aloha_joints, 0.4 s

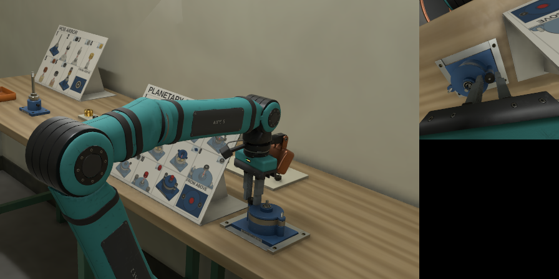R joints 53 -29 127 0 82 13, 243 -242 78, 0 0 -100, 91 41 0, 27. Base. Camera -1027 165 696, 92 -21 -33, -20 -98 5
[0.924, -0.501, 2.212, -0.001, 1.434, 0.219, 0.24, 0.000, 0.000, 0.000]

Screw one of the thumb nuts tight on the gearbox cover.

[0.922, -0.502, 2.214, -0.002, 1.430, 0.190, 0.24, 0.000, 0.000, 0.000]
